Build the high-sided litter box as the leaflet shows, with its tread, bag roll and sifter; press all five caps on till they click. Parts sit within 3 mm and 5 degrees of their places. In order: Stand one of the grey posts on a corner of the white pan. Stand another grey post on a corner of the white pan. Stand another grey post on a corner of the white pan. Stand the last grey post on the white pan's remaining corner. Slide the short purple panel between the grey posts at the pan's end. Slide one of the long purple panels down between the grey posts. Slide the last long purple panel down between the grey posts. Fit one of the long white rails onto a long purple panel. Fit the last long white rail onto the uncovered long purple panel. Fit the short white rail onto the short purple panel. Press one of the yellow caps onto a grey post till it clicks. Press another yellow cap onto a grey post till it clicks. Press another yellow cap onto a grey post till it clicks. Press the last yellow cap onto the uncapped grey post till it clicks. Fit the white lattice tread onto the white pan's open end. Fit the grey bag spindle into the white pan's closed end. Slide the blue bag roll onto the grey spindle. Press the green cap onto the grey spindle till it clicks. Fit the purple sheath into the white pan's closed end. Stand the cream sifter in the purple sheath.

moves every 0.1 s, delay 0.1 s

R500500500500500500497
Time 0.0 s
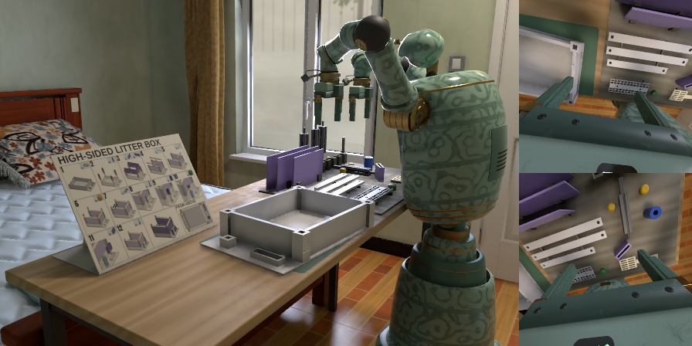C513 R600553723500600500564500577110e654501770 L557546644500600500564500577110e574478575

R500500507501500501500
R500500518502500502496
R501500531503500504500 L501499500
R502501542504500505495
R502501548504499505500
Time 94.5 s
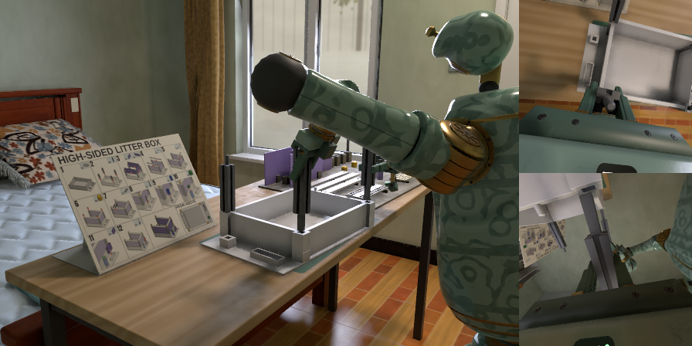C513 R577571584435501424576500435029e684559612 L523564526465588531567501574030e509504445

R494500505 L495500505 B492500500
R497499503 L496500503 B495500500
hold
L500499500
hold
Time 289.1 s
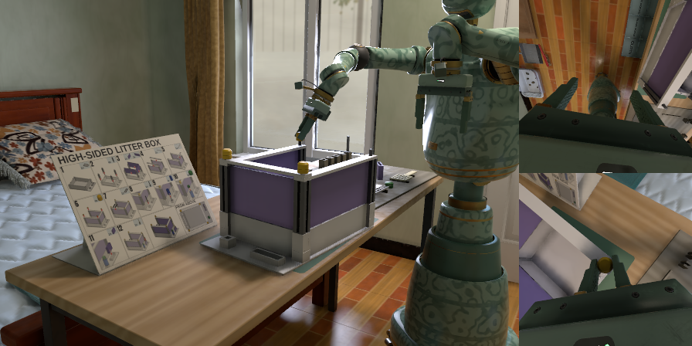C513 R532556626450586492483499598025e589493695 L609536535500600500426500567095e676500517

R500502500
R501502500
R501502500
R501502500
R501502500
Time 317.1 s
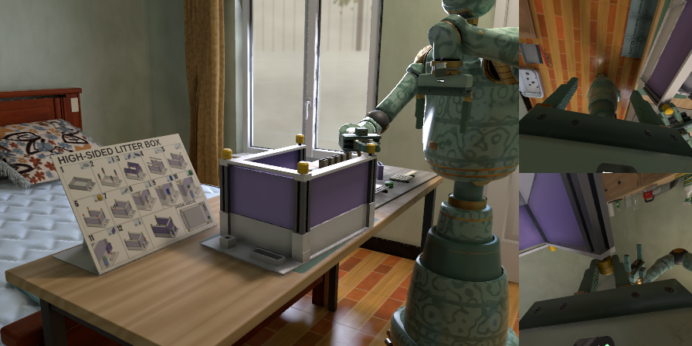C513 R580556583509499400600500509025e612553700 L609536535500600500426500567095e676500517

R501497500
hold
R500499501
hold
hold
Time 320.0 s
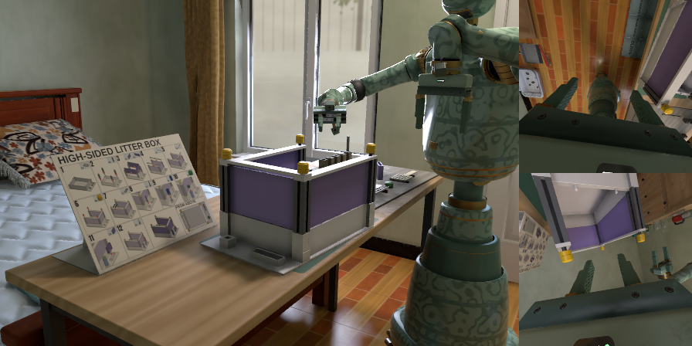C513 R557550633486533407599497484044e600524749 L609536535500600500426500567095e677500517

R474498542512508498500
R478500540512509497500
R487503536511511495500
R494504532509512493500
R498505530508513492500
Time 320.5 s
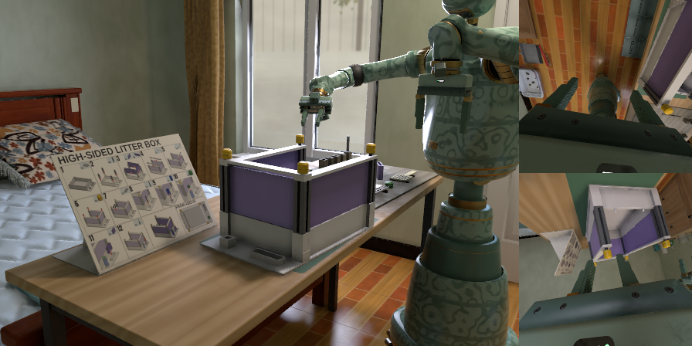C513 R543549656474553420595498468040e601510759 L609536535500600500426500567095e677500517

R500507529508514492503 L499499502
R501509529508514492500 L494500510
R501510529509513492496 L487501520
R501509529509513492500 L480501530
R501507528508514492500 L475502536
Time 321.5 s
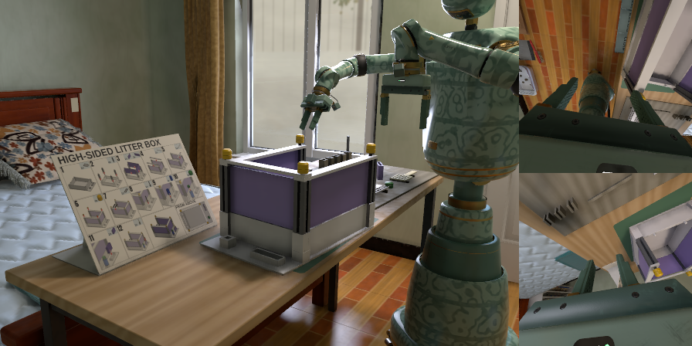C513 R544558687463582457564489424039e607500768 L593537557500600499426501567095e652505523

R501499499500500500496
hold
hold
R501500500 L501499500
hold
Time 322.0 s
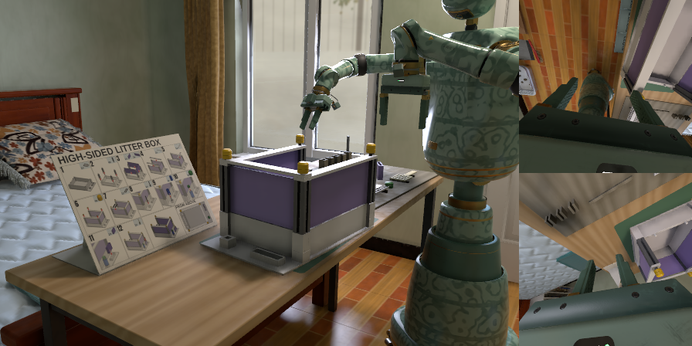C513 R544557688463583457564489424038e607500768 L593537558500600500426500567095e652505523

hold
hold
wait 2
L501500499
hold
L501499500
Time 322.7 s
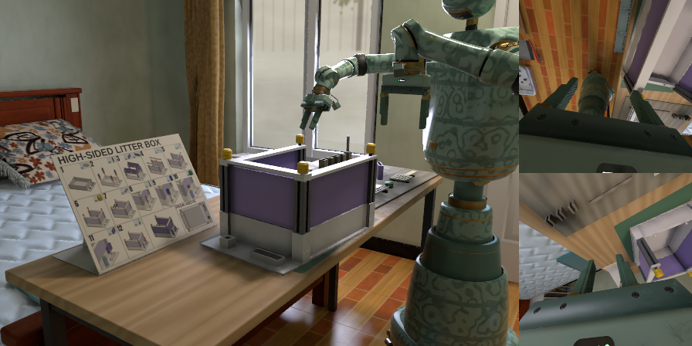C513 R544557687463583457564489424038e607500768 L593537558500600500426500567095e652505522

hold
hold
R501503511504506497503 L490500517
R502506523507512493500 L480500535e468495514
R502508529507513492495 L481503543
R502508529508513492500 L488505544
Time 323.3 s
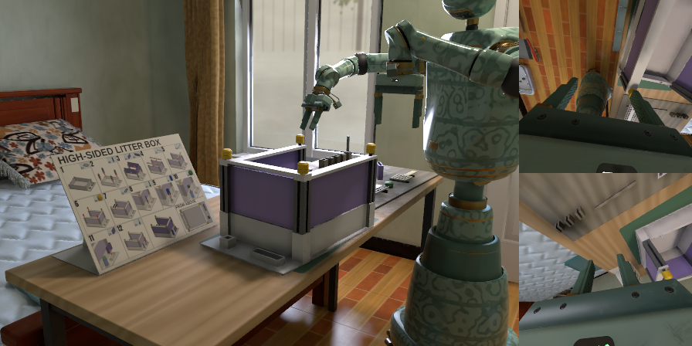C513 R544559692464587465556490418041e607499768 L589537565500600500426500567095e645504526

R504507527508514492500 L495506545500499501500
R504506526508514492500e499491499 L499506546
R505506525507514492500 L499506548501499500500e474493519
R506508522506514492500 L498507548
R510510516504515493503 L499508548
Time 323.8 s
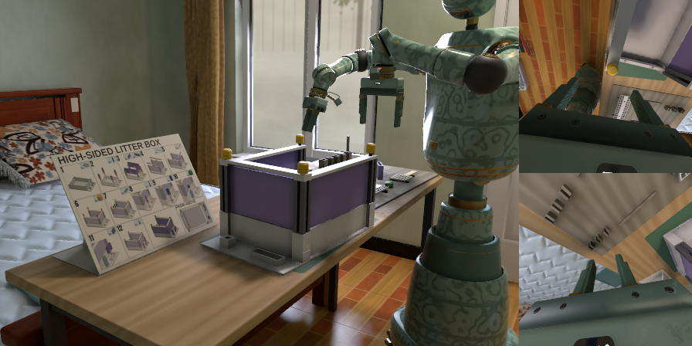C513 R546563706470594484535495406036e608496769 L586540587500600499425500566095e630502536

R513511510502516494500 L501508548500499500500
R516513506501517495495 L502506548
R517514504499517495494 L502505546501499501500e478494529
R517514504499517495500 L504511543e481494528
R517513503499516495500 L506518541e483498528
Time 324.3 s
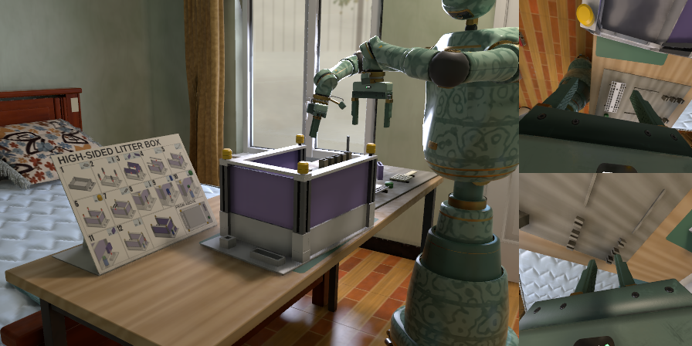C513 R553570713480598496501496400033e608498769 L586545616500600499424501565095e615500552

R517513503499516495500 L508524540e485508529
R517513504499517495500 L510527538e488516528
R518513504499517495500 L512529536e490521528
R517513503499517495503 L512531536e492523529
R516514503499517495500 L511532535e494524530
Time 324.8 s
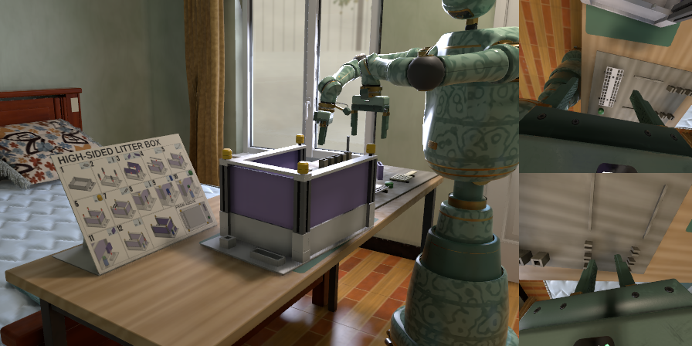C513 R563577715489599499469496405033e610501771 L591558638500600499424500565095e608504568

R517514504499517496500 L511534534e496526530
R517512504499515496500 L512536531501499500500e499527529
R515511503499513496503 L512537530e501524528
R511508502500511497503 L511535527500499500500e502518526
R508505502500507498496 L510532523500499501500e502514523
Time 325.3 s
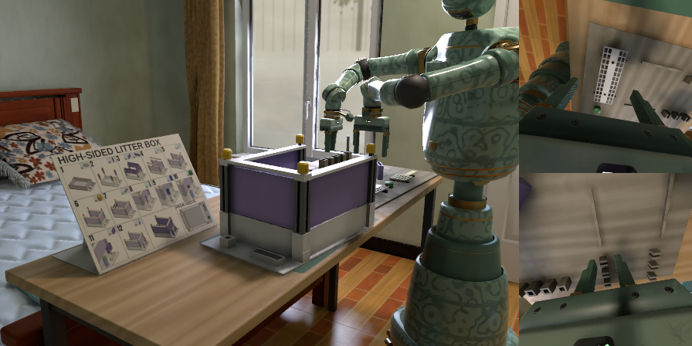C513 R571584716496600499444497417033e612505773 L596575654500600500423501564095e606517585

R503501501500503499500 L508524517501499501500e502511516
R501500500500501499500 L505516511501499500500
L503508506
hold
hold
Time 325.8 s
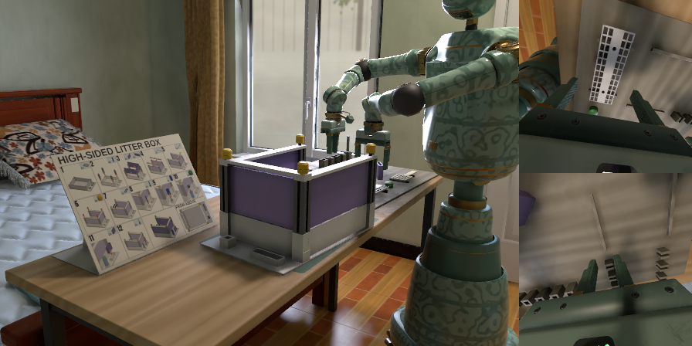C513 R573586717499600500436499423030e613506773 L600589665500600500422500563095e607523594

hold
L499504499
L498510499500500500503
L498516500
L497520500500500501494
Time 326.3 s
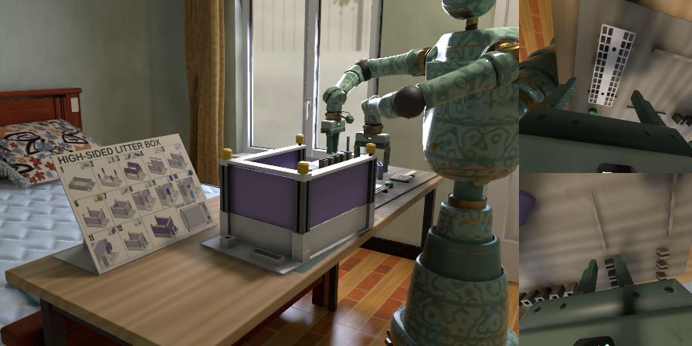C513 R573586717499600500436499423030e613506773 L600592664500600500422500563098e607524594

L498521500
L498520499
L498522500501500500500
L498523501
L499520502
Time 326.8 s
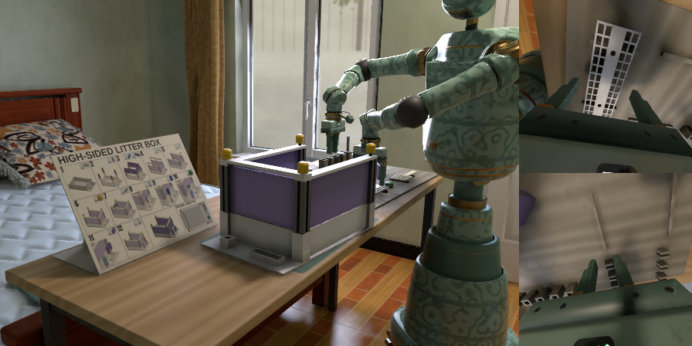C513 R573586717499600500436499423030e613506773 L598603664500600500422500563092e611532595

L500518501
L500513500
L500508500
L501504500
L501501500
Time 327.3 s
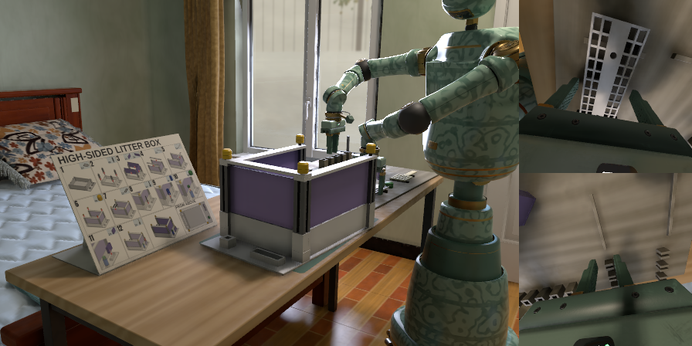C513 R573586717499600500436499423030e613506773 L598612665500600500422500563092e613536597

hold
hold
L502501500500500500496
L503503501
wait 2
L500500500499500500492
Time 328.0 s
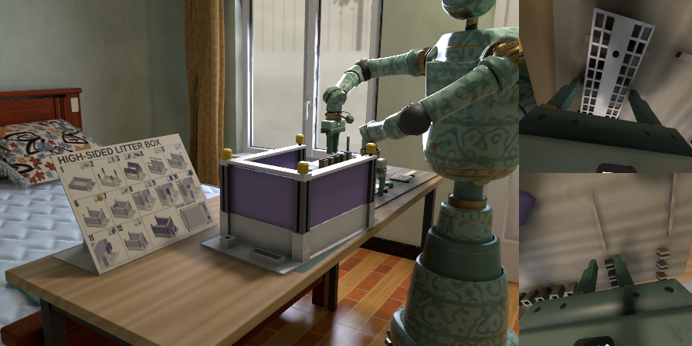C513 R573586717499600500436499423030e613506773 L599613665500600500422500563088e614537597

hold
L501499500
hold
L500500499500501500460
L500500500500500500460
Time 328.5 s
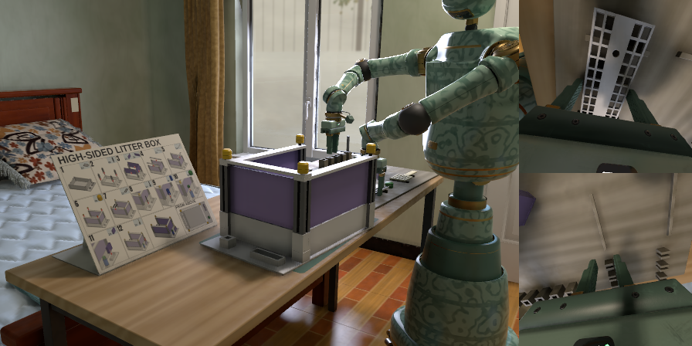C513 R573586717499600500436499423030e613506773 L599613665500600499422500563080e614537598

L501500500500500500490
L501500500500500500490
L500500500500500500490
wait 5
L501489499
L501478498500502500500
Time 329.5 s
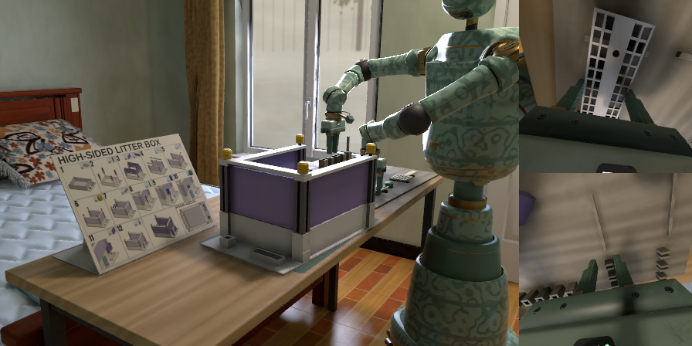C513 R573586717499600500436499423030e613506773 L599613665500600499422500563071e614537598

L500474496500505500500
L497476494500508500500
L495482492500512500500
L494488489500515500500
L492491488500516500500
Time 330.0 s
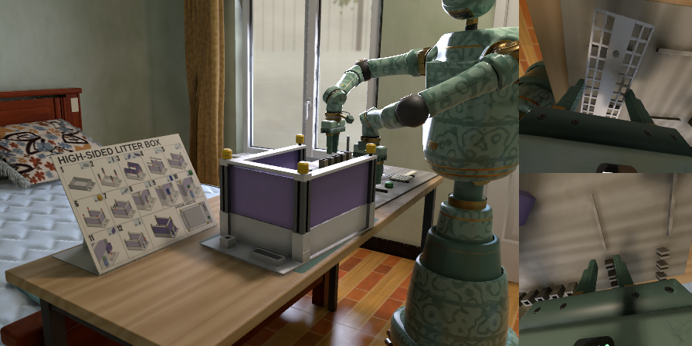C513 R573586717499600500436499423030e613506773 L597601662499600500433500574071e610531593

L493492489500517500500
L493492488500517500500
L494493487499517500500
L493493486499517500500
L493492487500516500500
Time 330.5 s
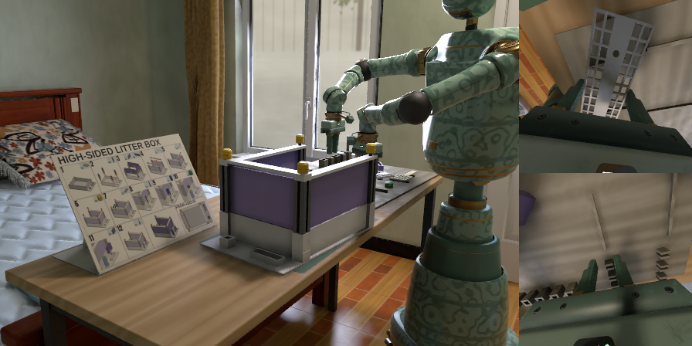C513 R573586717499600500436499423030e613506773 L593597655499600500461500592071e609528587

L492492488500516500500
L492493489500517500500
L493496489500517500500
L493498488500516500500
L491498486499516500500
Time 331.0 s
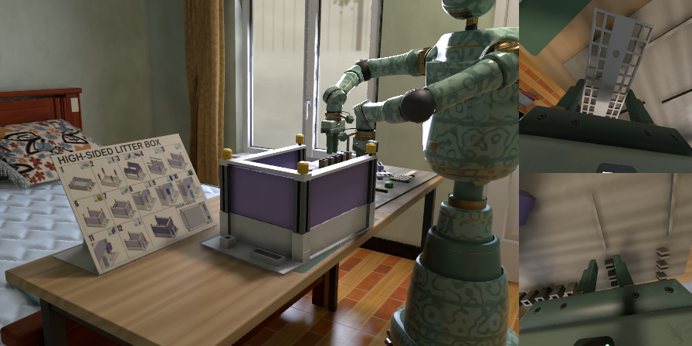C513 R573586717499600500436499423030e613506773 L589594649499600500489500599071e609526581

L490497486499517500500
L491497486500517500500
L492496486500516500500
L492496486500517500500
L491496486500517500500
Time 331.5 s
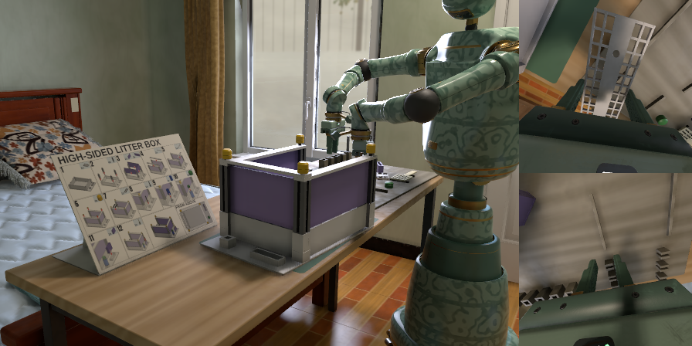C513 R573586717499600500436499423030e613506773 L583592641499600500524500597071e610525575

L492497486500516500500
L493497486500516501500
L492497485500516501500e505503490
L490497483500515500500
L485499479500513500500
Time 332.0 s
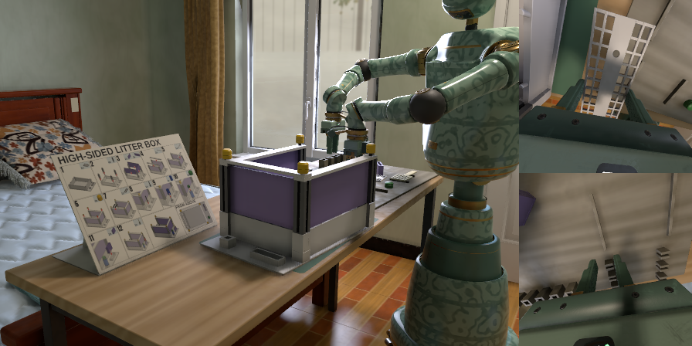C513 R573586717499600500436499423030e613506773 L579590633499600501553500585071e612525570

L480501475499510500500
L479501472499506500500
L480501471500503501500
L484501477500502501500
L489500483500502500500
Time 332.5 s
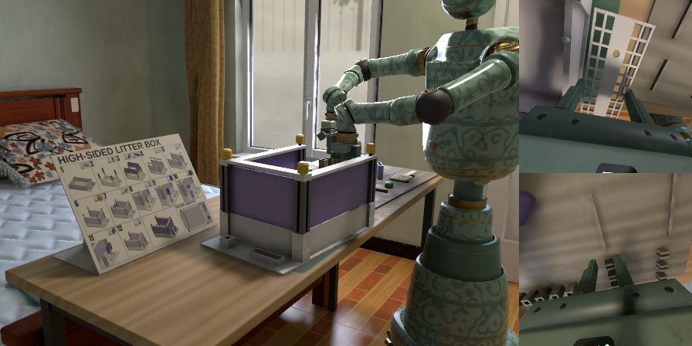C513 R573586717499600500436499423030e613506773 L568591619499600501565500576071e614525565

L494499492
hold
hold
hold
L498500498
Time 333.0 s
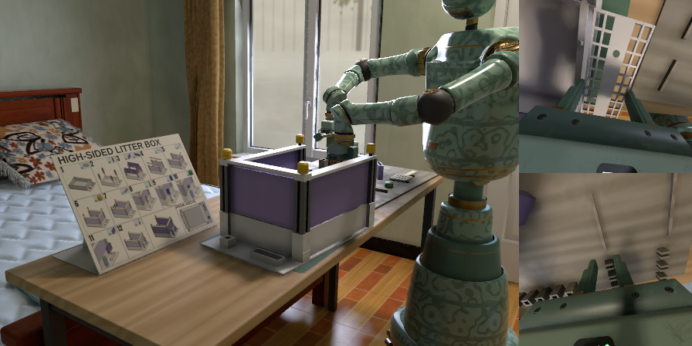C513 R573586717499600500436499423030e613506773 L565591616499600501566500575071e615525563

L496500495
L494500492
L491501490
L490501489499500500500
L491501489
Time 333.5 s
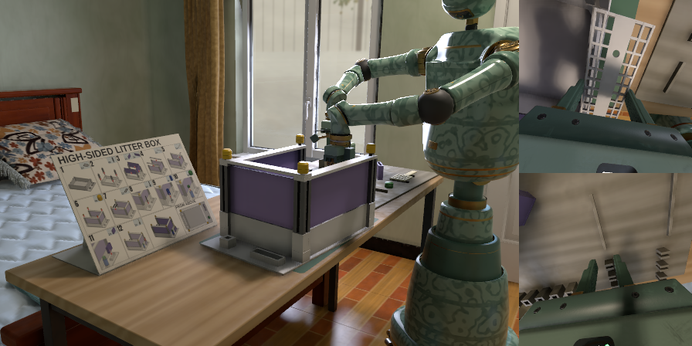C513 R573586717499600500436499423030e613506773 L562592612500600500566500575071e615525563

L491501489
L491501489
L493502491
L495503493
L496504495
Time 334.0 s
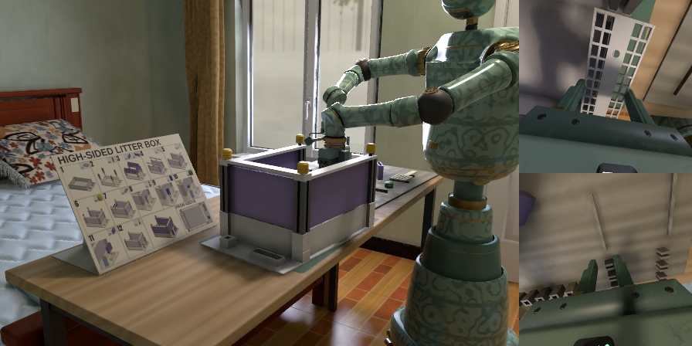C513 R573586717499600500436499423030e613506773 L557593607500600500566500575071e615525564

L497503497
hold
L500500500
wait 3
L501500500
L502501500
